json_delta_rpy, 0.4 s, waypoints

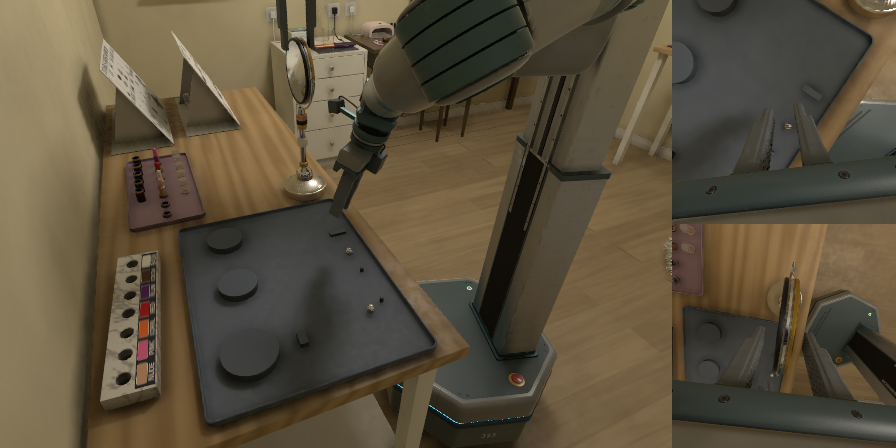R 536 -105 388, 0 0 -100, -96 -30 0, 50. L 470 177 124, 27 -16 -95, -56 -83 -1, 26. Base. Camera 562 920 614, -9 -81 -58, -99 11 0

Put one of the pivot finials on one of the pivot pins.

{"left": {"position": {"x": -21.0, "y": 18.2, "z": -70.0}, "rotation": {"roll": 9.9, "pitch": 15.8, "yaw": 13.1}}, "base": {"forward": 0.0, "left": -0.1, "turn_left": 0.0}}
